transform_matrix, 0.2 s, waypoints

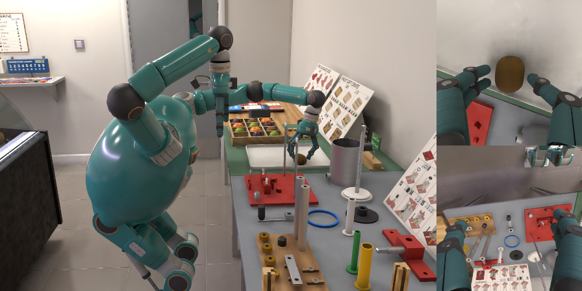R 288 -350 307, 0 0 -100, 0 100 0, 126, tips 0 -75 146, 12 74 147, -12 74 147. L 588 98 44, -21 -5 -98, 94 27 -22, 56, tips 0 37 146, 12 -36 147, -12 -36 146. Base. Camera 345 -1449 629, -6 94 -33, 100 5 -2
right matrix: -1.000 0.000 0.000 0.288 0.000 1.000 0.000 -0.350 0.000 0.000 -1.000 0.307; gripper: 0.126; thumb: 0.000 -0.075 0.146; index: 0.012 0.074 0.147; middle: -0.012 0.074 0.147
left matrix: -0.277 0.937 -0.213 0.588 0.961 0.272 -0.054 0.098 0.008 -0.220 -0.976 0.044; gripper: 0.056; thumb: 0.000 0.037 0.146; index: 0.012 -0.036 0.147; middle: -0.012 -0.036 0.146
base: 0.000 0.000 0.000

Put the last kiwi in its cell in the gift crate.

right matrix: -1.000 0.000 0.001 0.288 0.000 1.000 0.000 -0.350 -0.001 0.000 -1.000 0.307
left matrix: -0.278 0.937 -0.212 0.588 0.961 0.273 -0.054 0.098 0.007 -0.219 -0.976 0.037; middle: -0.012 -0.036 0.147
